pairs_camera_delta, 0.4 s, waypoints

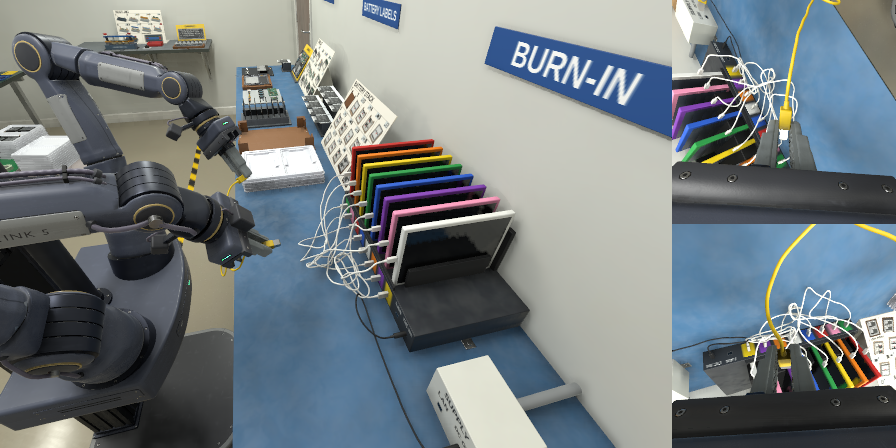R -136 40 570, 43 33 84, -37 -78 50, 13. L -220 -121 738, 55 80 25, -67 24 70, 11. Base. Camera 607, 1 -77 -64

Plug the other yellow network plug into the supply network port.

R: position x=+15 y=+24 z=-22 rotation rx=-2.5 ry=+2.2 rz=+0.6 grip=-5 | L: position x=+17 y=+20 z=-30 rotation rx=-3.6 ry=+12.0 rz=+4.3 grip=-3
